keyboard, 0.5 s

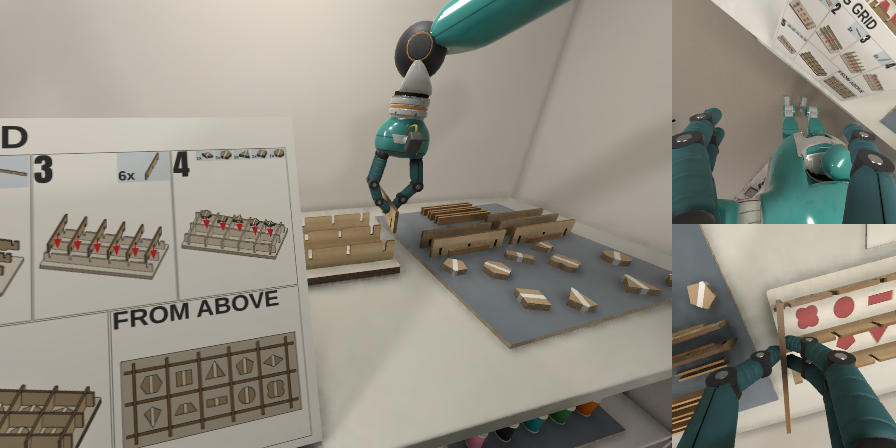R 100 153 419, -10 100 0, -100 -10 -1, 0, tips 0 -10 145, 12 7 146, -12 7 146. L -273 -185 -41, 0 100 0, 70 0 72, 126, tips 0 75 145, 12 -74 147, -12 -74 147. Base. Head -46 25. Camera 269, 0 42 91, 100 0 0

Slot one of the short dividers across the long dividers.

R> a15 f10 s8 q10 j1
